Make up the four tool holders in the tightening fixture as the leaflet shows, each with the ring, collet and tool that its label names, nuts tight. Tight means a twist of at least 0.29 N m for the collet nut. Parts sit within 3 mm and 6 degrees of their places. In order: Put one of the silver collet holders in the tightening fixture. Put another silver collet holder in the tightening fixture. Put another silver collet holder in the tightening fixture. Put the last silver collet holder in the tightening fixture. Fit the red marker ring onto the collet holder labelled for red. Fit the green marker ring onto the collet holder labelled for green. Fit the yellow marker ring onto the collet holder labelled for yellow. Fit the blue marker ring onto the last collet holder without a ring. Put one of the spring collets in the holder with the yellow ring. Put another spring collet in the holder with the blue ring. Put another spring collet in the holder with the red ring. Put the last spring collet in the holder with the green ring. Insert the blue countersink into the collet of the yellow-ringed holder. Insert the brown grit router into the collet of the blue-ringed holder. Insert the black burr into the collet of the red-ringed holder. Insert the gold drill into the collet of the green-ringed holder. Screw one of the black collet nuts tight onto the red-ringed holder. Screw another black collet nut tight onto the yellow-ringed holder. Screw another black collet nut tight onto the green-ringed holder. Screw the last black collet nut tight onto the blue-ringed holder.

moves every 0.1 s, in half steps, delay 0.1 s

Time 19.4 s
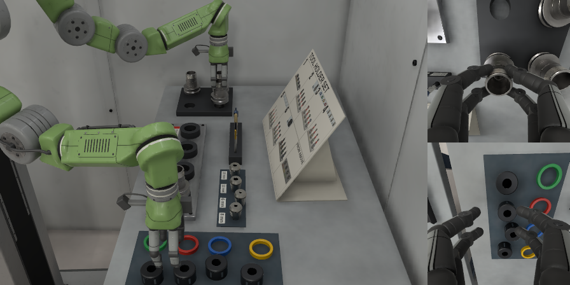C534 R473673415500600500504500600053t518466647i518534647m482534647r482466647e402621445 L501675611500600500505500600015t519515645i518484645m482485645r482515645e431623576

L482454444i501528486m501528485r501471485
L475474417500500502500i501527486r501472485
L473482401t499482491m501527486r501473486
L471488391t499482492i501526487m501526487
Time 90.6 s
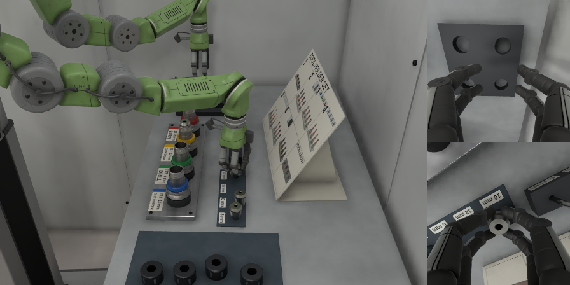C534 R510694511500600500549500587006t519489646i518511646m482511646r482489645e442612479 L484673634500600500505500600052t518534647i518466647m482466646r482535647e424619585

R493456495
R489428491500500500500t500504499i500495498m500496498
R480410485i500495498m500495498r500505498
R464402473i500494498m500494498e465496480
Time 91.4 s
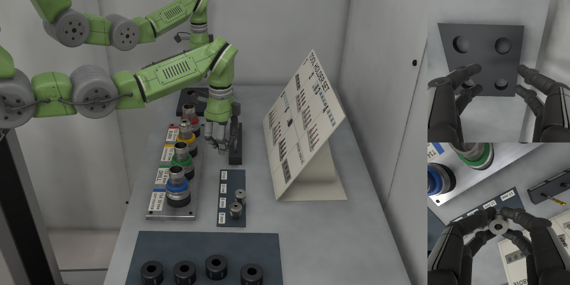C534 R500668503501600501549499587005t519489646i518510645m482510645r482490645e428612471 L484673634500600500505500600052t518534647i518466647m482466646r482535647e424618585

R408472432
R408484432
R415492437e427514463
R437506452e446520475
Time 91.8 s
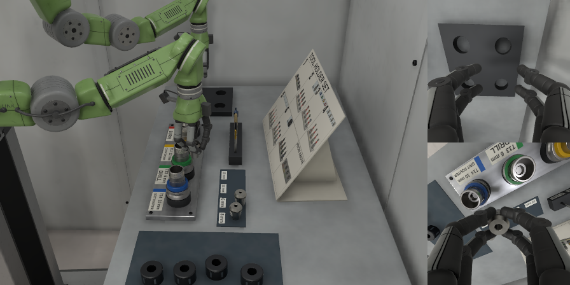C534 R481661490502600501549498587005t518489646i518510645m482510645r482490645e409613462 L484673634500600500505500600052t518534647i518466647m482466646r482535647e424618585

R460518469
R480516485
hold
hold
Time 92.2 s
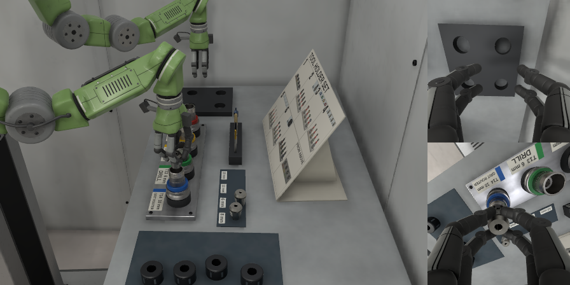C534 R472663483501600500549499587005t518489646i518510645m482510645r482490645e400617458 L483673634500600500505500600052t518534647i518466647m482466646r482535647e424619585

hold
R494510499
R494524499
R496532499
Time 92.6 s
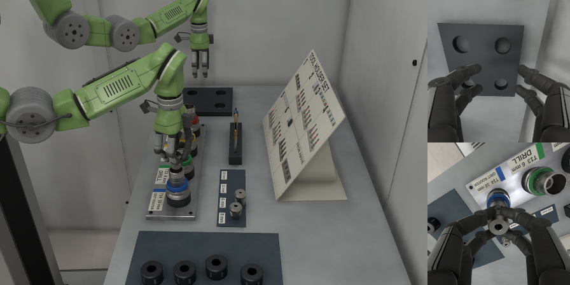C534 R471664483500600500549500587005t518489646i518510645m482510645r482490645e400617458 L484673634500600500505500600052t518534647i518466647m482466646r482535647e424619585

R498530498t500503499i500496499m500496499r500504499
R498520498t500501500i500499500m500499500r500501500
Rt500499500i500501500m500501500r500499500
Rt500499500i500502500m500502500r500499500
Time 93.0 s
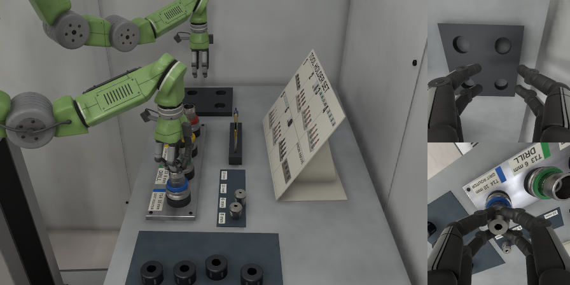C534 R471670483500600500549500587005t519489646i518510645m482510645r482490645e399620457 L484673634500600500505500600052t518534647i518466647m482466646r482535647e424619585

Rt500498499i500503500m500503500r500498500
Rt500498499i500504500m500504500r500497500
Rt500494500i500508501m500508501r500492501
Rt500491501i500513502m500513502r500487502
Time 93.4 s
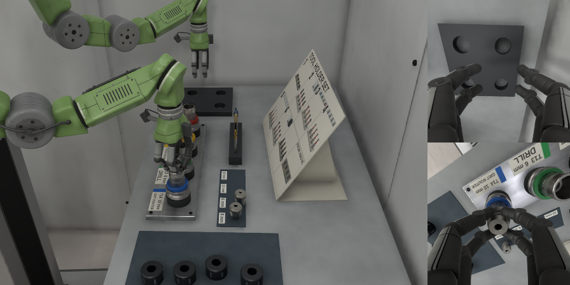C534 R471670483500600500549500587009t519486646i518511645m482511645r482489645e399620457 L483673634500600500505500600052t518534647i518466647m482466646r482535647e424619585

Ri500514502m500514502r500485502
Ri500507501m500508501r500485502
R497490496i500502500m500502500r500494501
R497472496i500499500m500499500r500501500
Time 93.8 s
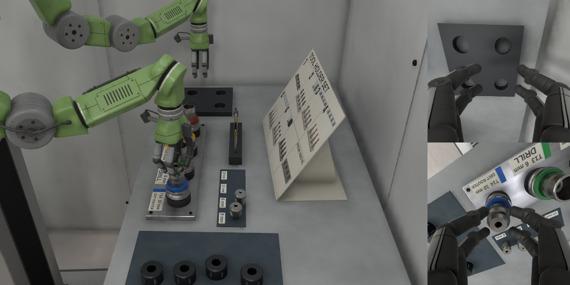C534 R471670483500600500549500587031t519478646i518524647m482525647r482474646e399620457 L484673634500600500505500600052t518534647i518466647m482466646r482535647e424619585

R503462496500504500500r500504500
R511464492500510500500
R532476486500526500500m500499500
R559494474500544500500
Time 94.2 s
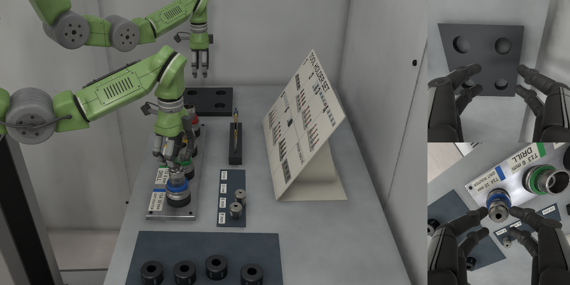C534 R472664482500600500552500585030t519478647i518524647m482524646r482476647e401617458 L483673634500600500505500600052t518534647i518466647m482466646r482535647e424619585

R584510465500562500500
R601522458500574500500
R605534458500578498500
R601548458500576498500
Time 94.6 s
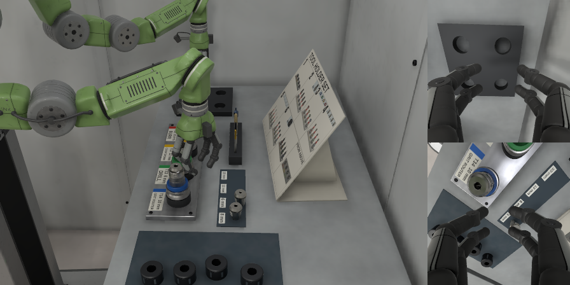C534 R492667475499600500586501551030t519477647i518523647m482523646r482477647e420613459 L484673634500600500505500600052t518534647i518466647m482466646r482535647e424619585

R582564465499562496500
R557578474499544496500
R532576484499528496500i500499500
R513560492
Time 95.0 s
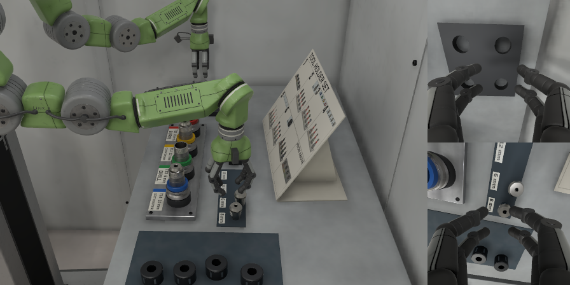C534 R508681469498600500599502513030t519477647i518523647m482523646r482477647e433614458 L484673634500600500505500600052t518534647i518466647m482466646r482535647e424619585

R501538496499504494500
R498518498
hold
hold
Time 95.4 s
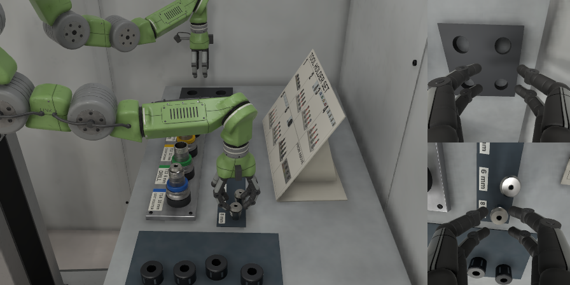C534 R509688468500600500600500509029t519477647i518523646m482523646r482477647e433616458 L484673634500600500505500600052t518534647i518466647m482466646r482535647e424619585

R498502498
R497510496
R497522496
R497528496
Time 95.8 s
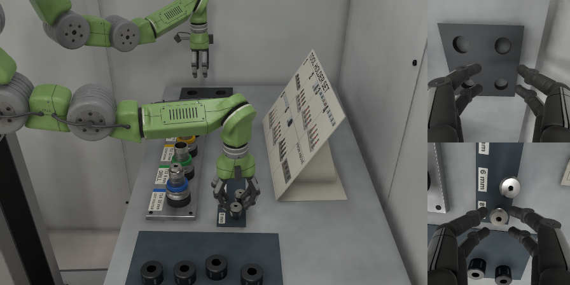C534 R509689468500600500600500509029t519477647i518522646m482523646r482477647e432616458 L484673634500600500505500600052t518534647i518466647m482466646r482535647e424619585

R499526496t500503500i500497500m500498500r500503500
R499516496t500508500i500492500m500492500r500508500
R498506498t500511500i500489500m500488500r500512500
Rt500502499i500497499m500498499r500503499
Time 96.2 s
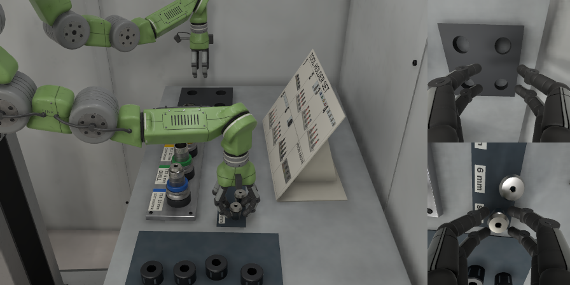C534 R509694468500600500600500509023t519481647i518520647m482521646r482480647e433618458 L484673634500600500505500600052t518534647i518466647m482466646r482535647e424619585

R498500498t500505498i500492497m500493497r500508497
Rt500503499i500495498m500496498r500504498
Rt500503499i500496499m500497499r500503499
Rt500501500m500499500r500501500
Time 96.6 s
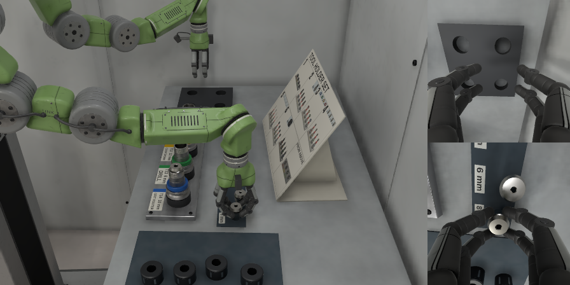C534 R509695468500600500600500509010t519487646i518513645m482513645r482488645e433618458 L484673634500600500505500600052t518534647i518466647m482466646r482535647e424619585

Rt500501500m500499500r500502500
Rt500502499i500497499m500498500
Rr500503499
Rt500503499i500496499m500497499r500503499
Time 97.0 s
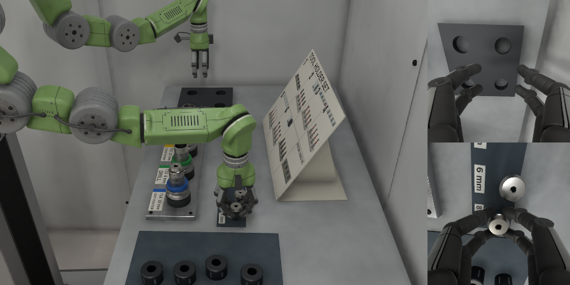C534 R509694468500600500600500509009t519487646i518512645m482512645r482488645e433618458 L484673634500600500505500600052t518534647i518466647m482466646r482535647e424619585

R498498498
R498494498
R496478501r500503499
R495458505m500497499e498492500
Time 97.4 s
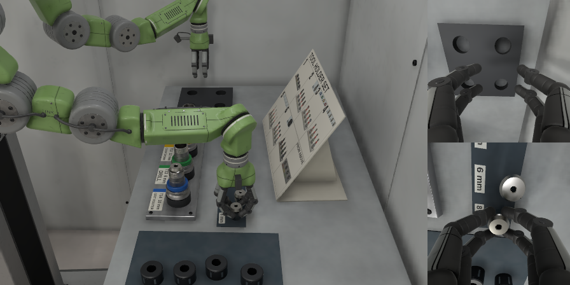C534 R509694468500600500600500509007t519488646i518511645m482512645r482489645e433618458 L484673634500600500505500600052t518534647i518466647m482466646r482535647e424619585

R490434517500498502500e495484507
R485418536500494502500i500496499m500496499r500503499e494478513
R478414559500492500500t499503499r500504499
R470424577500490502500t499504498i500495498m500495498r500505498
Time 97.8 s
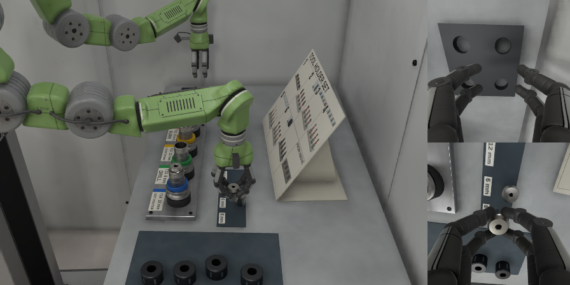C534 R507680474501600500599499512007t519488646i518511645m482511645r482489645e431615460 L484673634500600500505500600052t518534647i518466647m482466646r482535647e424618585

R466438591500488502500t499504499i500495498
R463448600500486502500t500504499
R459462604500486502500
R460470606502484502500
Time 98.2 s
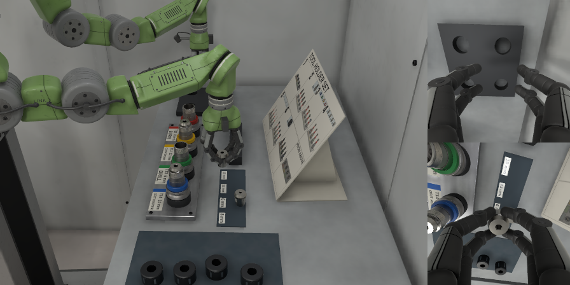C534 R500668493500600499598500521006t519489646i518511645m482511645r482490645e427610466 L484673634500600500505500600052t518534647i518466647m482466646r482535647e424618585

R460476608502484502500
R460480608502486500500
R458484610500486500500
R458486609500484500500
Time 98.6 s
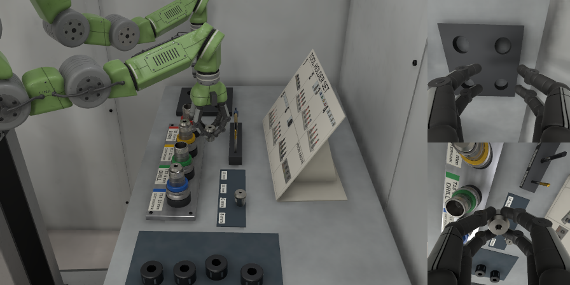C534 R491663520500600499595500533006t519489646i518511645m482511645r482490645e426606478 L484673634500600500505500600052t518534647i518466647m482466646r482535647e424618585

R458486609502484500500
R460486606502486500500
R460486606502486502500e506480562
R460488606502484500500e505480564
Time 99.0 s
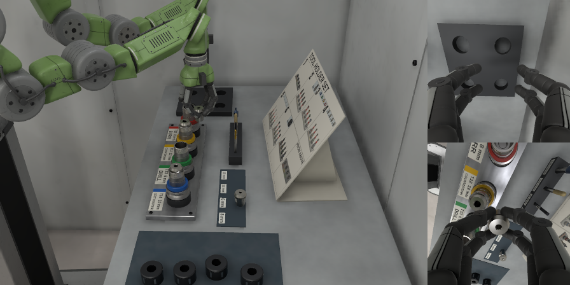C534 R483661543500600499590500543006t519489646i518511645m482511645r482490645e426601491 L484673634500600500505500600052t518534647i518466647m482466646r482535647e424618585

R459494604502486500500
R462498596502488500500
R473510568502490500500
R483518541
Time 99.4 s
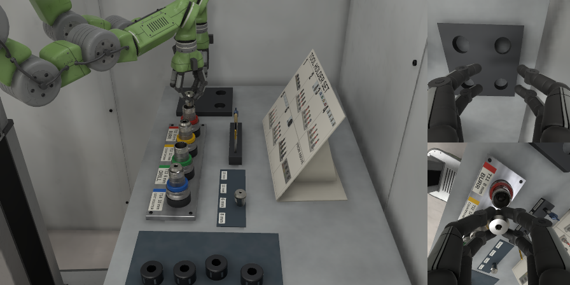C534 R476661562500600499586501550005t519489646i518511645m482511645r482490645e427597501 L484673634500600500505500600052t518534647i518466647m482466646r482535647e424619585

R492514515502496500500
hold
hold
R497498496
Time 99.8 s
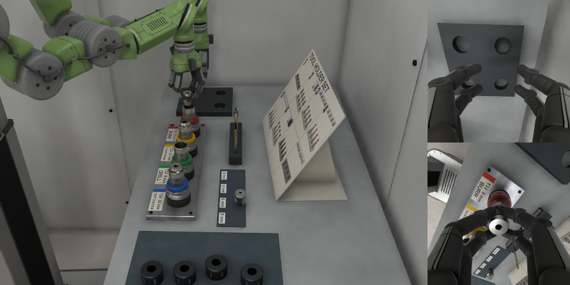C534 R475663565500600500585501553005t519489646i518511645m482511645r482490645e427597505 L484673634500600500505500600052t518534647i518466647m482466646r482535647e424619585

R496500499
R496510499
R498524498
R497530496
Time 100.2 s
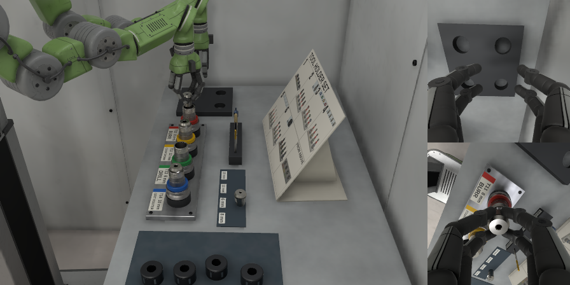C534 R475665566500600500585500552005t519489646i518511645m482511645r482490645e427597505 L484673634500600500505500600052t518534647i518466647m482466646r482535647e424619585

R497530496i500496499m500496499r500503499
R497520496t500501500i500499500m500499500r500501500
Rt500499500i500501500m500501500r500499500
R495504495t500499500i500502500m500502500r500499500
